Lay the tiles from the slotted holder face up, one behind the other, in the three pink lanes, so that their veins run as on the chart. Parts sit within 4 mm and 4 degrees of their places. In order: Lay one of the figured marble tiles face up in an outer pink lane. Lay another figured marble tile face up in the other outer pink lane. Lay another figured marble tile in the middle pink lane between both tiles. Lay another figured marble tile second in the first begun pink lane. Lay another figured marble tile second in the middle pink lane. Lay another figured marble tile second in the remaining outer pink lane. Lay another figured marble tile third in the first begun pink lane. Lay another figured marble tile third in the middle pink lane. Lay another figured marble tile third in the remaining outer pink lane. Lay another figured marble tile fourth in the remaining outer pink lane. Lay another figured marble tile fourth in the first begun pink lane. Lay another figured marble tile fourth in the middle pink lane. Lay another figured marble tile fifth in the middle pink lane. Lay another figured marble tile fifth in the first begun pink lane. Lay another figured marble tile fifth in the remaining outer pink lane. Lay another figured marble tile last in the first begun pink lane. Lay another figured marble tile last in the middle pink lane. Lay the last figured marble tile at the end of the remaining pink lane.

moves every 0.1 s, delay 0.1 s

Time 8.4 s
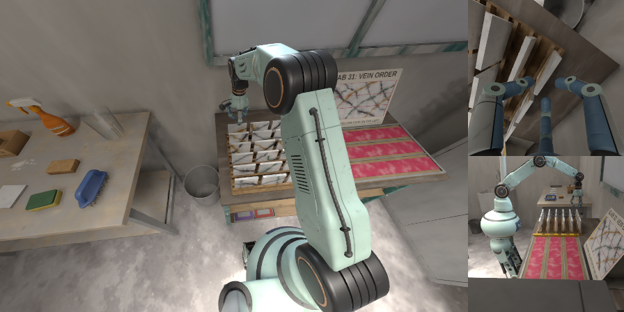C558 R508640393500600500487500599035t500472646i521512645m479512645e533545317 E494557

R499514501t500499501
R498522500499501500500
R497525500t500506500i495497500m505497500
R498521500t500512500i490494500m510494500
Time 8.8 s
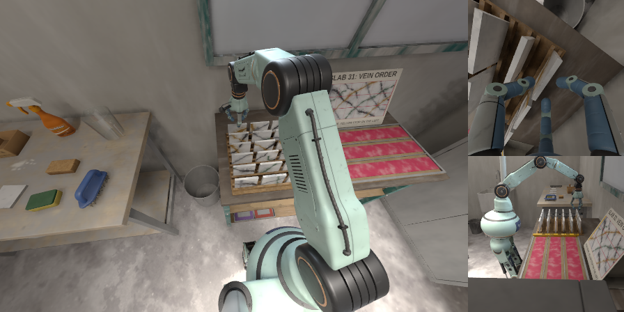C558 R507647393500600499488501599040t500471647i524514646m476514646e532549319 E494557

R500511500t500512500i490494500m510494500
R500505500t500512500i490494500m510494500
Rt500503499i496497498m504497498
Rt500510494i487492492m514492492
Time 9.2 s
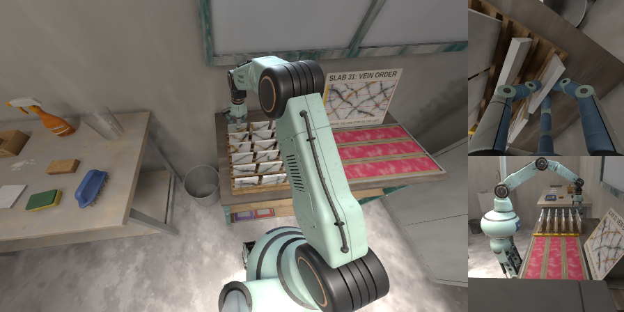C558 R507652394500600499488501599015t500485647i514508647m486508647e531551320 E494557

Rt500518489i478487484m522486484
R500499500t500524486i476485482m524485482
R500495500t500523486i483486486m517486486
R500489500t500524486i484486487m516486487
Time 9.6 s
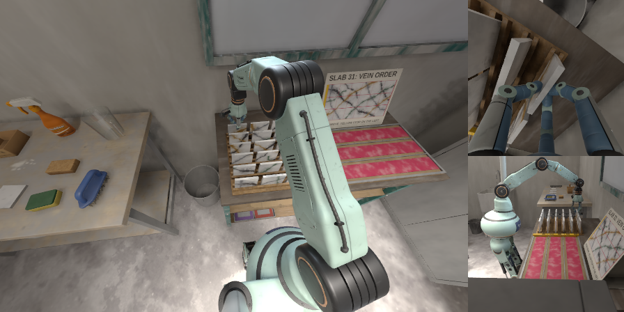C558 R507652393500600499488501599004t500486645i506506642m494506643e531550320 E494557

R500478499t500523486i481486484m515485487
R500466499
R500453500t500522487m520486484
R502447500500501500500
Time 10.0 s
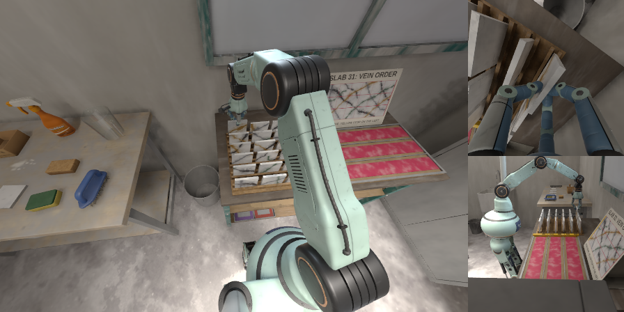C558 R507641393500600500488500599004t500486645i505506642m494506643e533544316 E494557

R508450497501506500500
R515459492501512500500
R525471486501520501500
R534483482502527501500
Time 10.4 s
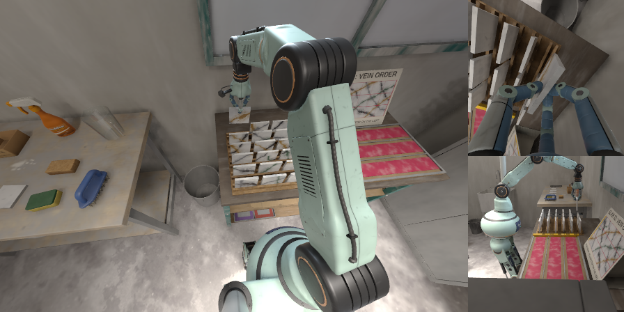C558 R512621391500600501502499600004t500486645i505506642m495506643e538534308 E494557

R539492479502531501500
R542496477502534502500
R544498477502535502500
R545499477502535502500
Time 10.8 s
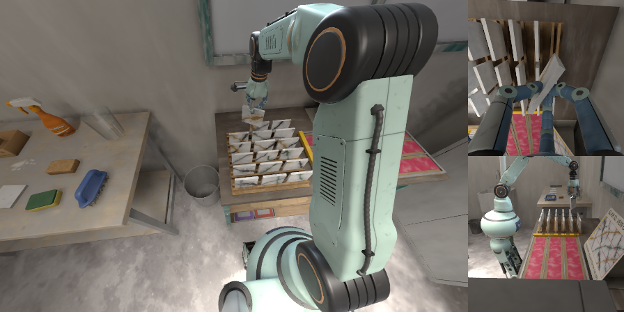C558 R532618381498600506554496584004t500486645i505506642m495506643e547523298 E494557

R546499477502535502500
R545499477502534503500
R544500477502534503500
R545500477502535503500
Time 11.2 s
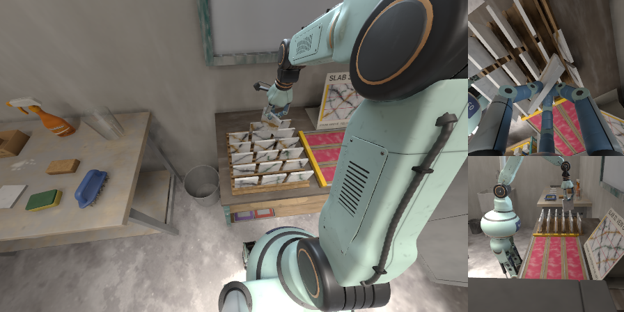C558 R550618372498599510586497550004t500486645i505506642m495506643e554515287 E494557

R544499477502535504500
R545498477502535504500
R544498477502534504500
R543499477502534505500
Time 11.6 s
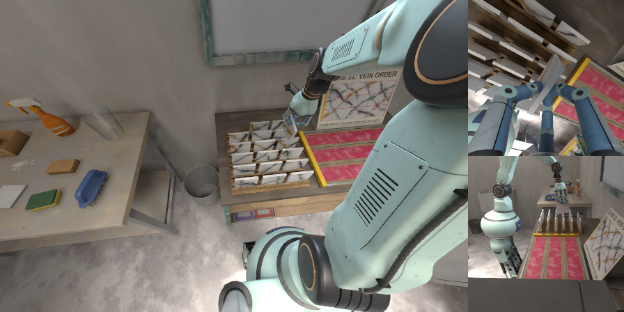C558 R569618362498599515600503499004t500486645i505506642m495506643e560511278 E494557

R543501477502535506500
R544502477502535506500
R544508477501534506500
R545515476501534506500
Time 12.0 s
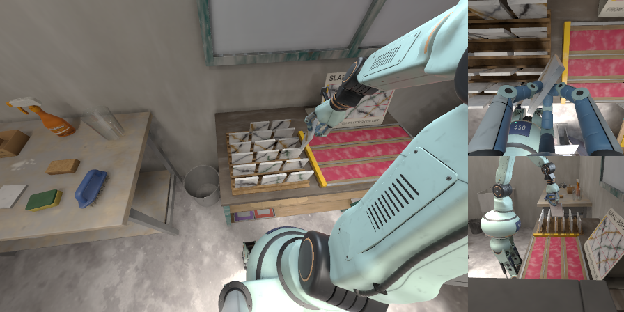C558 R589619353497598519585513448004t500486645i505506642m495506643e565510273 E494557

R545522477501533506500
R545527477502534507500
R543530477502533507500
R539530479501530507500
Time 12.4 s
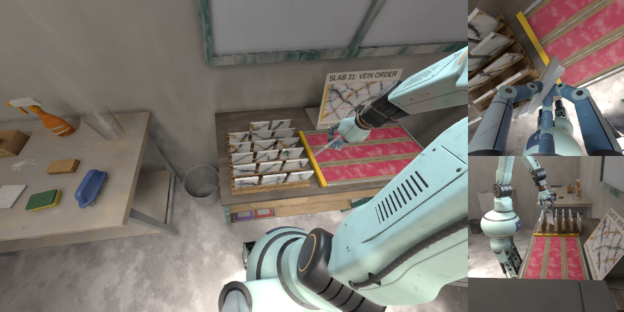C558 R611631341497597524541523412004t500486645i505506642m495506643e574512275 E494557

R532530483501524506500
R523527489501517504500
R513520494500510501500
R506512498500505500500
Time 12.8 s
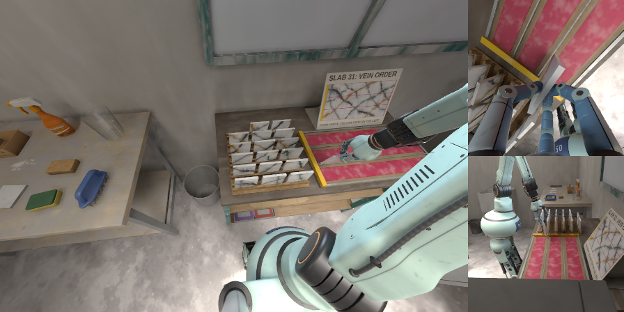C558 R622643336497597526513526404004t500486645i505506642m495506643e583516280 E494557

R502505499
hold
hold
hold
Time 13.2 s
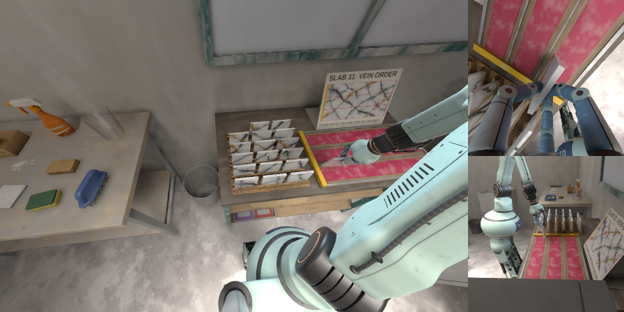C558 R622644336497597526511526404004t500486645i505506642m495506643e584517281 E494557

R498507502502500500500
R497514504504500500500
R496514503
R495509501
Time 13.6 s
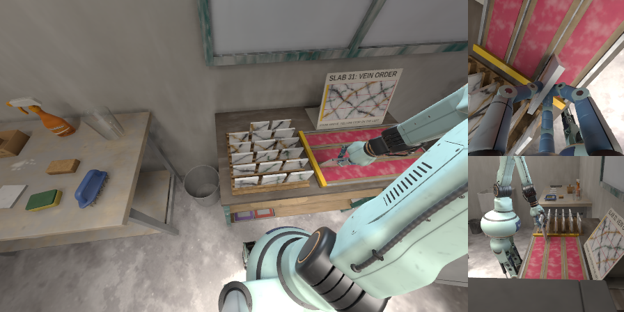C558 R621650337497596529511529405004t500486645i505506642m495507643e586519283 E494557

R496506500
R497505500501500500500t500517491i485489489m515489489
R499504498504499501500t500506498i495496497m505496497
R500503495507499502500t500499500i501500500m499500500
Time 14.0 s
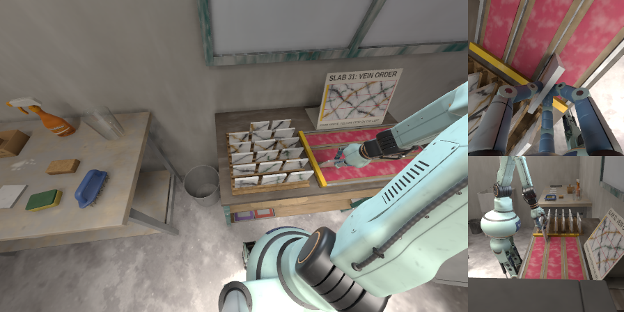C558 R620651337497595531512532406005t500486646i505506643m495506643e587520284 E494557

R500503491511500502500t500497500i503502500m497502500
R500504490513500501500t500496499i504503500m496503500
R502503491508500500500t500483500i517508502m483508502
R502502492502500500500t500479500i524511503m478510503
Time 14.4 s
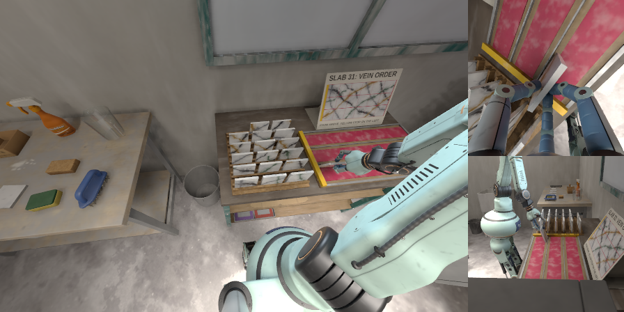C558 R621653334495589545511545411019t500479646i511510643m489510644e591520281 E494557

R501503491499500500500i525510503m480509503
R502506489498500500500t500493500i520508501m487505501
R502511489498500500500i514505500
R501516491498500500500i506502500m495501500
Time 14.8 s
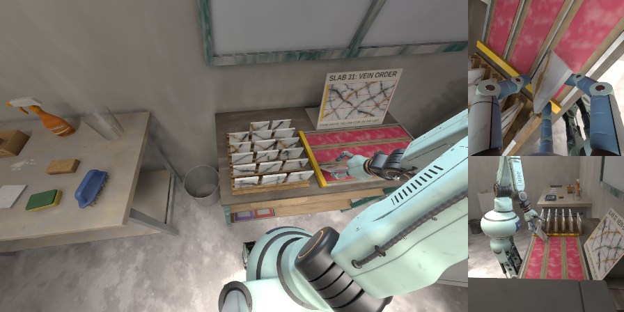C558 R621656329495590543511543410064t500462646i539522646m468519646e593521281 E494557

R501518493i498499500
R501517495i494497501
R500514497i493496501m498499501
R499512497i494496500
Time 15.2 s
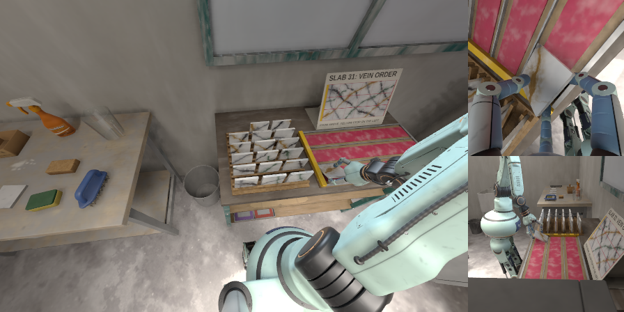C558 R622663327495591542511543410063t500462646i535521647m466520646e598525284 E494557

R500508496i495497500
R500504494m501499500
R500501493i497498500
R501500493m502500499
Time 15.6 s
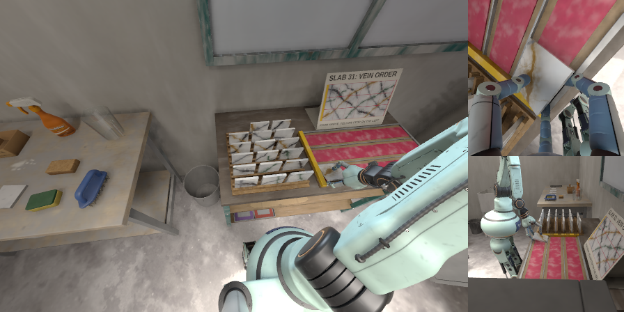C558 R622665324495590542511543410059t500462646i531519647m466519647e600526284 E494557

R501500494
R500500494i500499499
R501500494
R501500494i502501500
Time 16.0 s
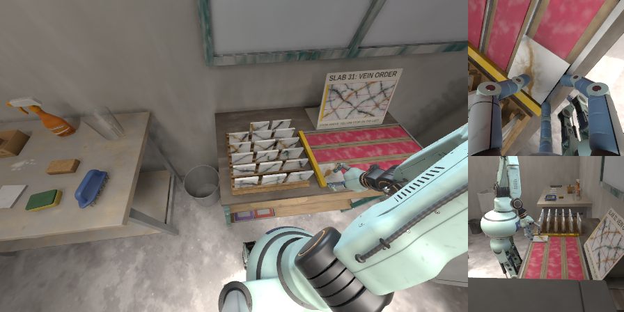C558 R622665321495591542511543410058t500462646i530518646m467519646e601526282 E494557

R501500498
R500500504
R499501506
R499501506
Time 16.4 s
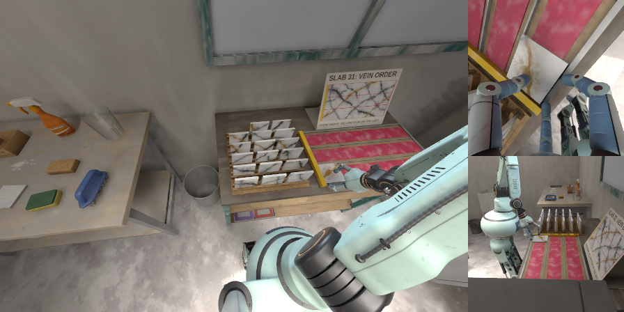C558 R622666322495591542511542410059t500462646i532519647m467519646e601526283 E494557

R500500505
R500499503i501500500
R499500502
hold
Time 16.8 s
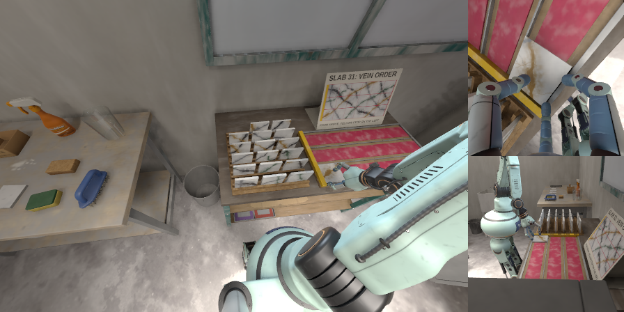C558 R622665324495591542511542410060t500462646i533519647m467519646e600526284 E494557

hold
Ri501499500m500499501
R500500500
R501494498
R501488496t500503500i497498500m503498500
R499487497500499499500t500505499i493497498m507496498
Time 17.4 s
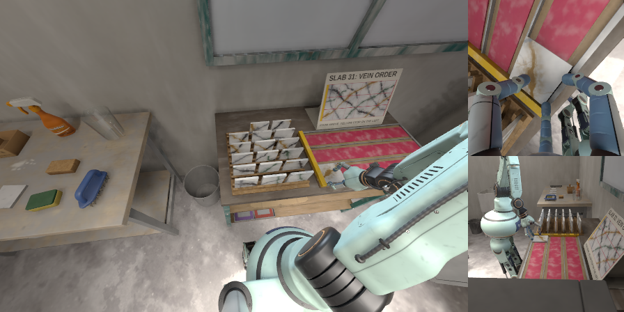C558 R622663323495591542511542410059t500463646i533518646m467519647e599524281 E494557

R496488500500497498500t500504500i496498500m505498500
R489484503499491496500t500504500i496498500m504498500
R481479505498485493500t500503501i497499501m503498501
R470475506497477490500t500504500i497498500
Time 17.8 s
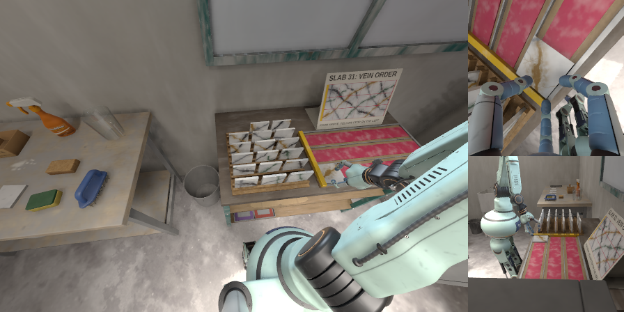C558 R619657323496591541522541411048t500468646i528516646m473516646e590519278 E494557

R463473507497471488500t500503499i495497499m505497498
R459474507497468487500t500509497i489493496m512493495
R458476507497467488500t500502500i498499500m503498499
R457480507496466488500t500505499i495497498m505497498
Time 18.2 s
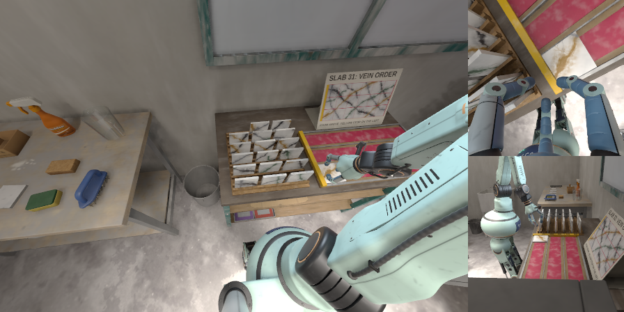C558 R600644326497594534570527433030t500475645i520511644m482510644e573510272 E494557

R457487506496466489500t500496502i505503502m493504503
R458493505496465490500
R459496503496465490500
R458498502496465491500
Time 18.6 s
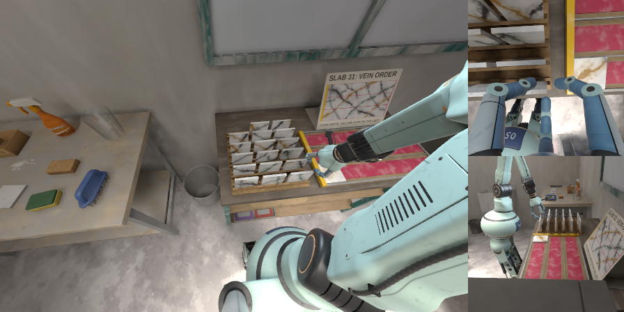C558 R581640328498596527597509478040t500472646i524513646m476514646e562508267 E494557

R457499500496465492500
R457499499496465492500
R458500498496465493500
R458500496495465494500
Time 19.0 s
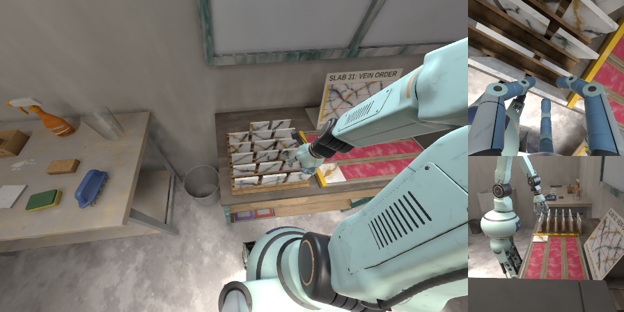C558 R565640327498598521597497524041t500471647i524514646m475514647e557507266 E494557

R457499495495464494500
R458498493496464495500
R458498491495464496500
R457499491495464496500
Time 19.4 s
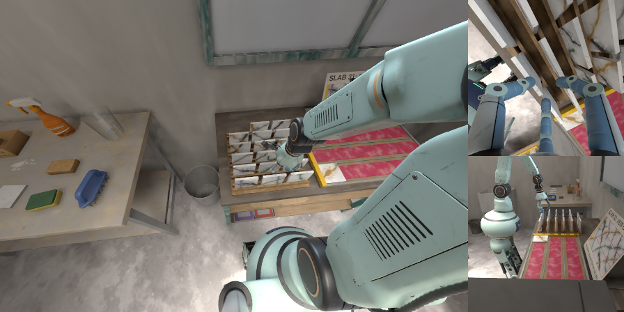C558 R546639324499599513570491571041t500471647i524514646m475514647e552507265 E494557

R457499491495464497500
R457499490494464498500
R459500489494465499500
R465502490495469500500
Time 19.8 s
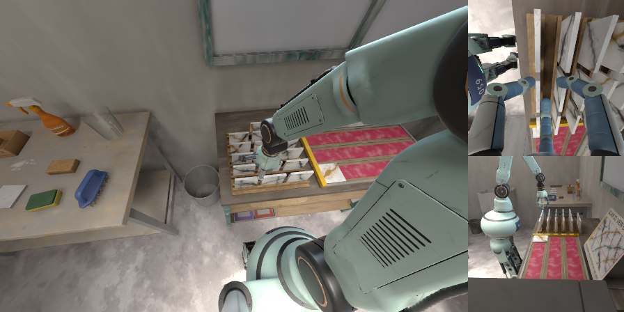C558 R526639319500600504516496599041t500471647i524514646m475514647e547508267 E494557

R472503493496475500500
R482504496497484500500
R490505498498491501500
R496503498
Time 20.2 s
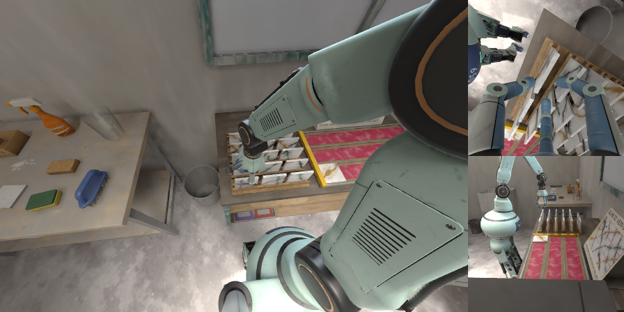C558 R517640317500600500489500599041t500471647i524514646m475514647e543509270 E494557

R499501499
R500500500500500500500
hold
hold
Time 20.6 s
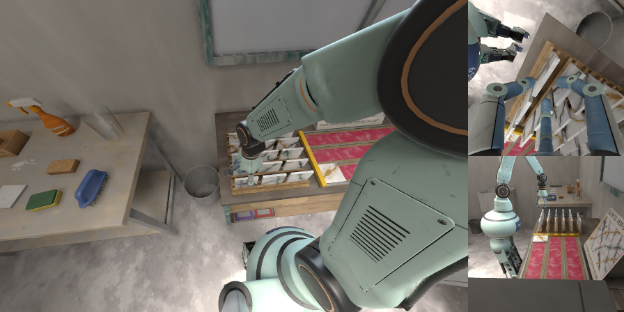C558 R517641317500600500488500599041t500471647i524514646m475514647e543509271 E494557

R500507500
R500515500
R500521500
R501523500t500506500i496498501m505497500
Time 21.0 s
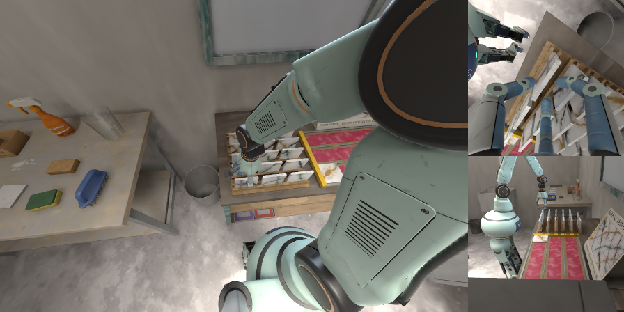C558 R517646317500600500488500599041t500471647i524514646m475514647e541511275 E494557

R501518501t500512500i491495501m511494500
R500510501t500512500i490494500
R500504500t500512500i489494500m511494500
Rt500503499i495497498m505497498
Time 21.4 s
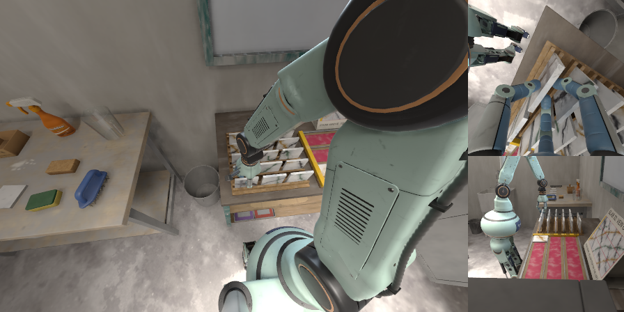C558 R517652317500600500488500599016t500485647i514508647m486508647e538514280 E494557

R500500500t500510495i486492492m514492492
Rt500518489i478487484m521487484
Rt500524485i476485481m524485481
R500496500t500524485i483486486m517486486
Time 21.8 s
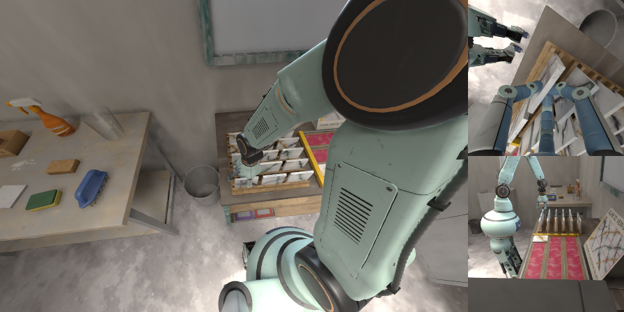C558 R517652317500600500488500599005t500486646i506506642m494506642e538514280 E494557

R500490499t500524485i484485487m516485487
R500480499
R500470499t500524485i485484487m515484487
R500460500
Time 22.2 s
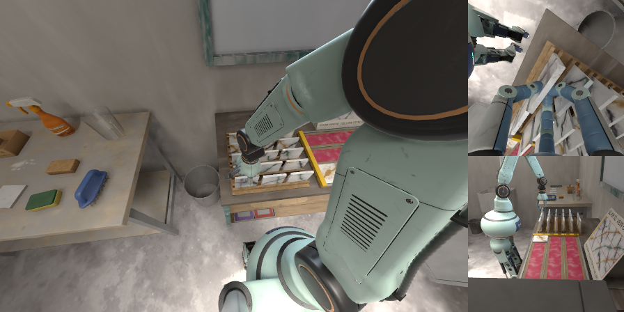C558 R517642316500600500488500599004t500486646i506506643m495506643e542510273 E494557

R500454500
R499454500
R499459500i486483487m514483487
R499471500
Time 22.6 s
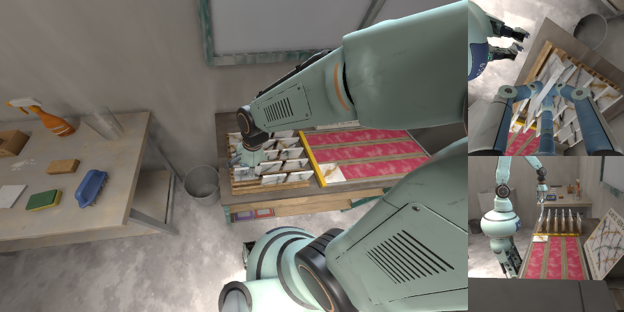C558 R516623316500600500488500599004t500486646i506506643m495506643e549506259 E494557

R500481501
R500490501i487483488m513483488
hold
hold
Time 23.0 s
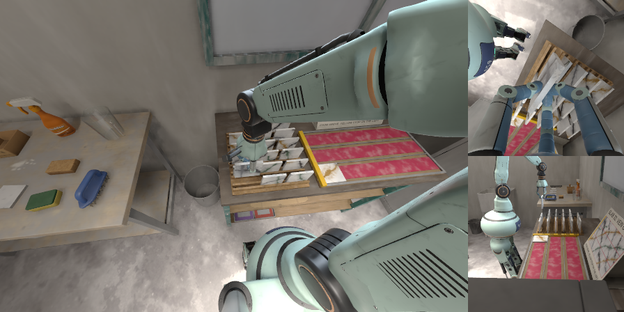C558 R516620317500600500488500599004t500486646i506505643m495505643e551505256 E494557

Ri488482488m512482488
hold
B500497500
Rt500525484i489482488m511482488 B501492500
B502487500
Ri490482489m510482489 B502482500
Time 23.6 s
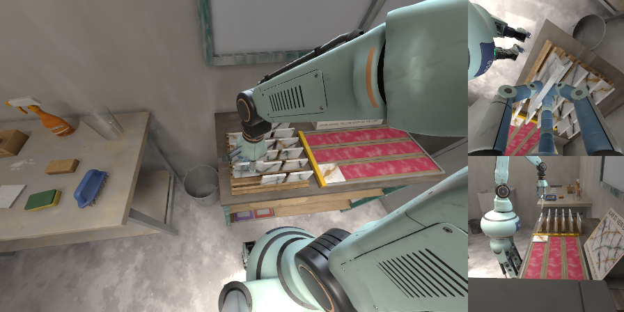C558 R517620317500600500488500599004t500485646i506505643m495505643e552505256 E494557

B503477500
B503473501
Rt500526483i491482489m509482489 B504469501
B504467501
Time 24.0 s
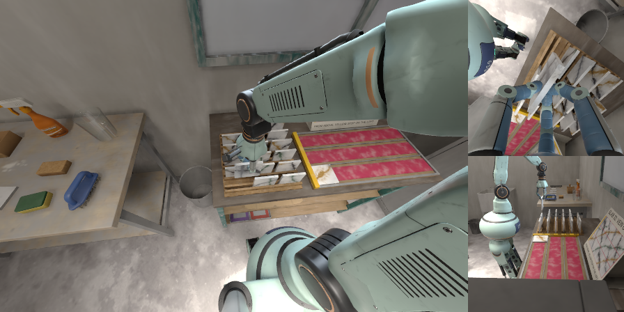C558 R517620317500600500488500599004t500485646i506505643m494505643e553505256 E494557

Ri492482490m508482490 B504466500
B504465500
Ri493481490m507481490 B504464501
B504464501
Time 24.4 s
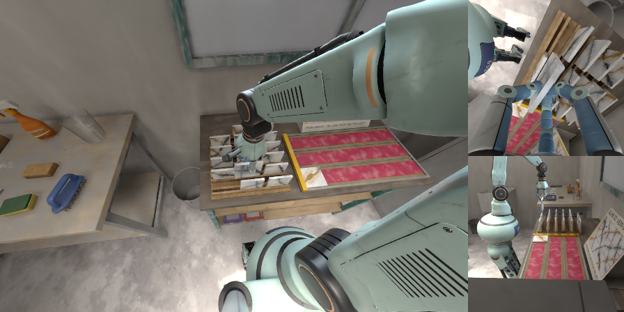C558 R517620317500600500488500599004t500485646i506505643m494505643e553505256 E494557

B504467501
B504469501
B504472500
Rt500527482i494482491m506481491 B503476500
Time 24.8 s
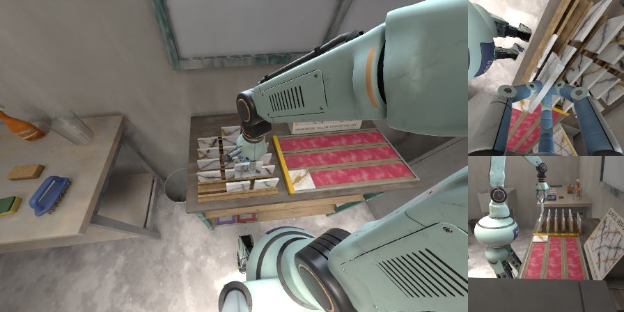C558 R516620317500600500488500599004t500485646i506505643m494505643e551505256 E494557

B502480500
B502484501
B501489501
hold
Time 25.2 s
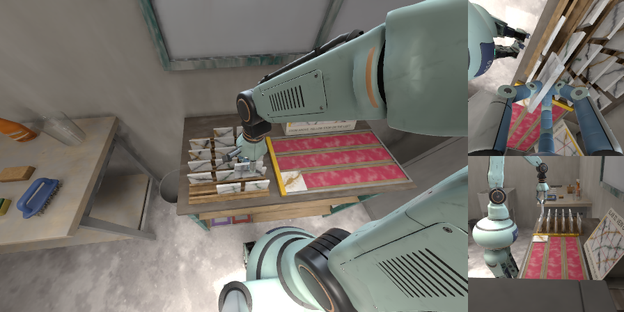C558 R516620317500600500488500599004t500485646i506505643m494505643e551505256 E494557

hold
hold
hold
hold
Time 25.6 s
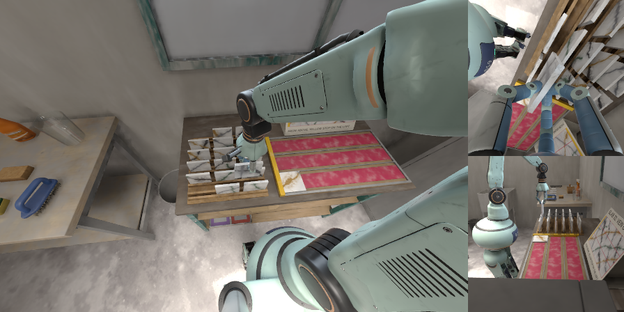C558 R517620317500600500488500599004t500485646i506505643m494505643e551505256 E494557

Rt500528481
hold
hold
R505499505499500500500
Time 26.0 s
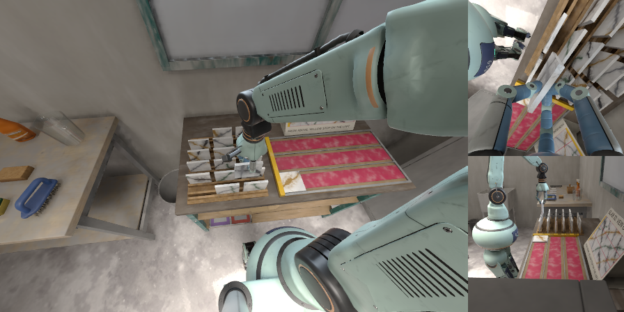C558 R516620317500600500488500599004t500485646i506505643m494505643e551505256 E494557

R511499512498500500500
R520499523497500500500
R530499533496500499500
R539500541495500499500
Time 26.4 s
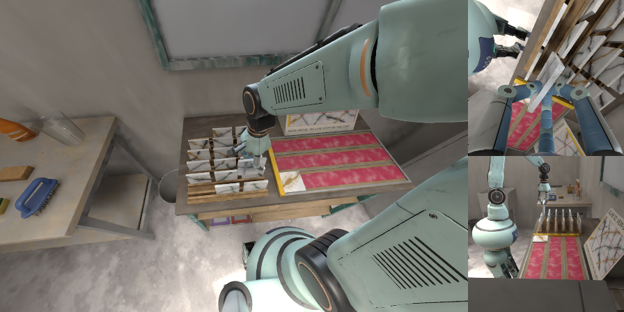C558 R523620324500600496488504599004t500485646i506505643m494505643e550507263 E494557

R543502545494500499500
R545508547494500498500
R543514547494500498500
R542520547494500498500
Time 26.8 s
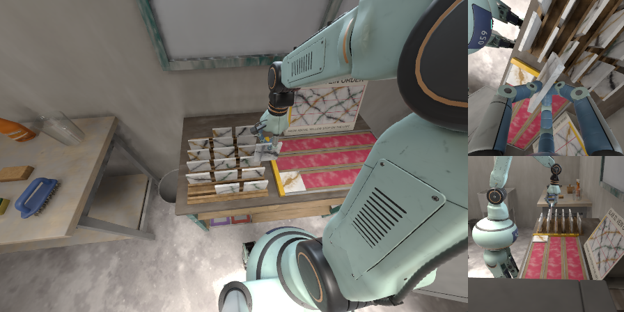C558 R544623346501599485488515598004t500485646i506505643m494505643e551513283 E494557

R541525545495500499500
R539529542495500499500
R536531539495500498500
R530530532497500498500
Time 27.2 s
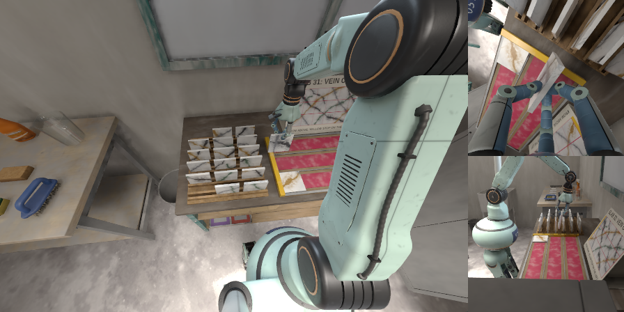C558 R559633362502597477489523597004t500485646i506505643m494505643e557528305 E494557

R523527524498500499500
R513519514
R505512506
R501505501
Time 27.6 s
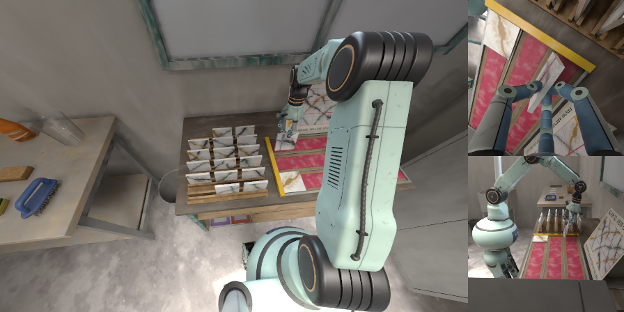C558 R567644371502597474489526596004t500485646i506505643m494505643e560537314 E494557

hold
hold
hold
R498505500
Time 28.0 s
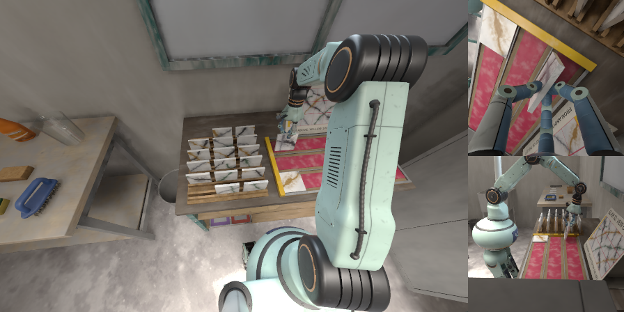C558 R567645371503597475489526596004t500485646i506505643m494505643e560537314 E494557

R497511499
R495511498
R494508498
R496506498
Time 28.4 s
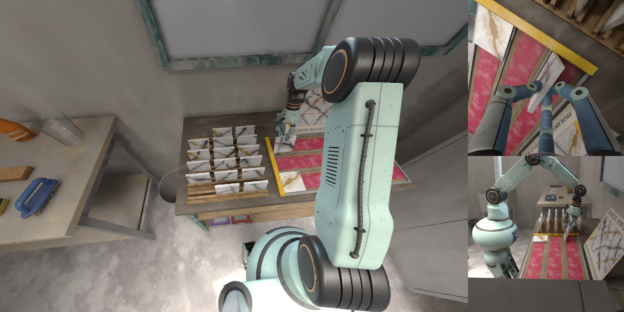C558 R566649371503597475489526596004t500485646i506505643m494505643e559539315 E494557

R498505499499500500500t500522487i493489494m507489494
R498503501497500500500t500508496i498495498m502495498
R499502503496500500500t500499500i501500500m499500500
R499502506494500499500t500497500i503501500m497501500
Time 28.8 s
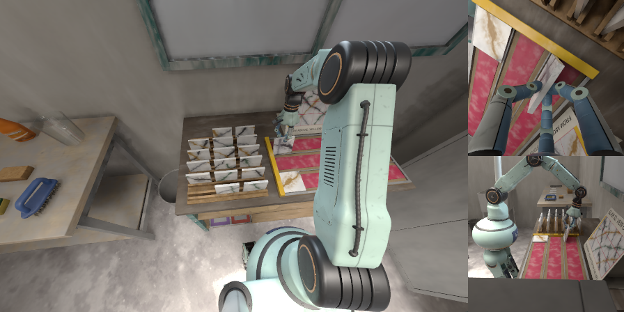C558 R565651371503596471489529595006t500484646i507505644m494506644e559542318 E494557

R499503507492500499500t500496500i505502500m495502500
R499504507t500483499i519510501m480510501
R499504508t500473500i527514502m469516502
R498505510t500481500i522512502
